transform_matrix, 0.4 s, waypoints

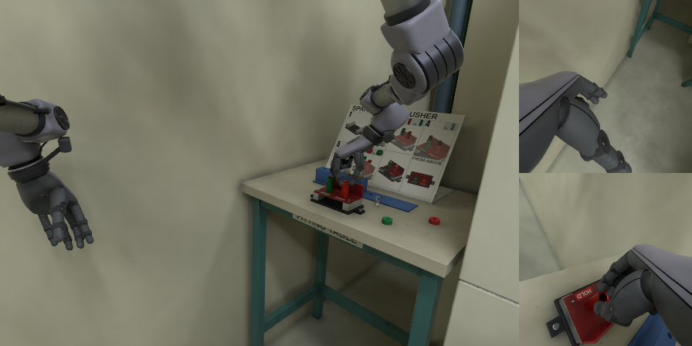R 363 -437 944, -1 0 -100, 39 92 0, 13, tips 15 32 124, 22 60 125, 5 60 125, -11 40 61, -27 38 56. L 129 230 934, -52 -32 -79, -84 1 54, 96, tips 15 12 123, 26 -105 124, 5 -106 125, -16 -106 122, -40 -102 103. Base. Camera -488 -38 1253, 94 -15 -30, -16 -99 1
right matrix: -0.919 0.395 -0.006 0.363 0.395 0.919 -0.003 -0.437 0.005 -0.005 -1.000 0.944; gripper: 0.013; thumb: 0.015 0.032 0.124; index: 0.022 0.060 0.125; middle: 0.005 0.060 0.125; ring: -0.011 0.040 0.061; little: -0.027 0.038 0.056
left matrix: 0.164 -0.839 -0.518 0.129 -0.946 0.014 -0.323 0.230 0.278 0.544 -0.792 0.934; gripper: 0.096; thumb: 0.015 0.012 0.123; index: 0.026 -0.105 0.124; middle: 0.005 -0.106 0.125; ring: -0.016 -0.106 0.122; little: -0.040 -0.102 0.103
base: 0.000 0.000 0.000

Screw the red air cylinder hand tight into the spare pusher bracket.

right matrix: -0.313 0.950 -0.004 0.363 0.950 0.313 0.003 -0.437 0.004 -0.003 -1.000 0.943; gripper: 0.000; thumb: 0.017 0.045 0.120; index: 0.022 0.054 0.123; middle: 0.005 0.053 0.122; ring: -0.011 0.041 0.057; little: -0.027 0.039 0.053
left matrix: 0.164 -0.840 -0.518 0.129 -0.947 0.014 -0.322 0.230 0.278 0.543 -0.792 0.934
